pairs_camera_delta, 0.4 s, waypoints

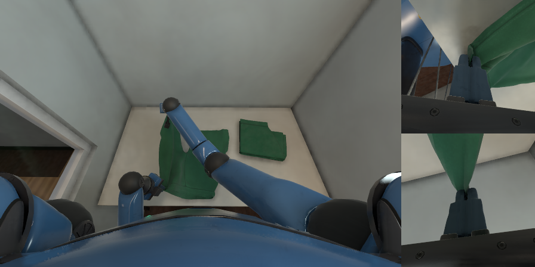R -188 -137 846, -28 -8 96, -96 4 -27, 3. L -185 255 683, 19 41 89, 55 -80 25, 3. Base. Head 0 57. Camera 879, 0 -54 -84

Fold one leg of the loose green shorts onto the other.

R: position x=+46 y=-12 z=-11 rotation rx=-0.6 ry=+2.3 rz=+0.2 grip=+3 | L: position x=+37 y=-5 z=-13 rotation rx=+0.2 ry=+5.9 rz=+14.1 grip=-1 | base forward=+0 left=+0 turn_left=+0.0 | head pan=-0.1 tilt=+0.0
